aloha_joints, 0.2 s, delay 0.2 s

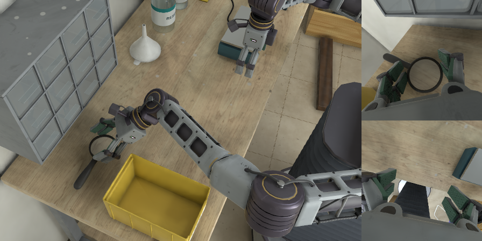R joints 89 16 -65 93 90 -115 77, 508 18 1076, 0 0 -100, 0 -100 0, 112. L joints 104 42 -117 79 50 -65 90, 809 403 947, 62 48 -62, 61 -79 0, 82. Torso joints 256. Camera 390 833 1920, 21 -52 -83, -91 -42 4
[1.823, 0.738, -2.043, 1.377, 0.865, -1.143, 1.566, 0.73, 1.555, 0.286, -1.126, 1.625, 1.574, -2.011, 1.336, 1.00, 0.256]

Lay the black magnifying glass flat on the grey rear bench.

[1.830, 0.738, -2.042, 1.416, 0.858, -1.158, 1.582, 0.65, 1.578, 0.326, -1.151, 1.646, 1.606, -1.990, 1.329, 1.00, 0.257]
